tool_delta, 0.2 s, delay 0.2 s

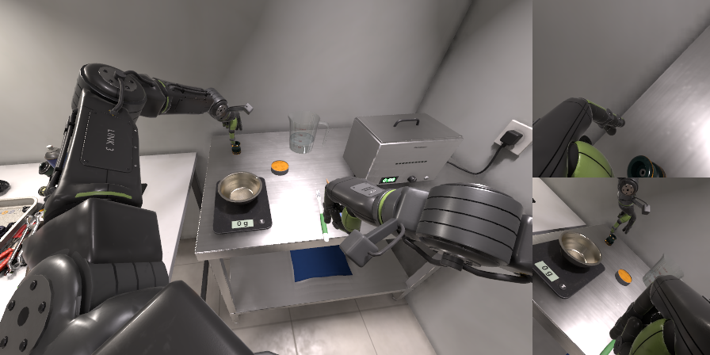R 126 334 249, -8 98 20, -36 -22 91, 0, tips 21 44 80, 17 48 124, 6 44 74, -10 40 66, -22 38 60. L -122 421 730, 3 99 13, -14 13 -98, 78, tips 15 -2 124, 23 -96 127, 6 -92 125, -10 -40 66, -22 -39 60. Camera 1356, 0 67 75, 100 0 0

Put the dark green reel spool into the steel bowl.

R500500500t500500500i500500500m500500500r500500500l500500500 L495507537500500500490t500495500i500504498m500506500r499500500l500500500
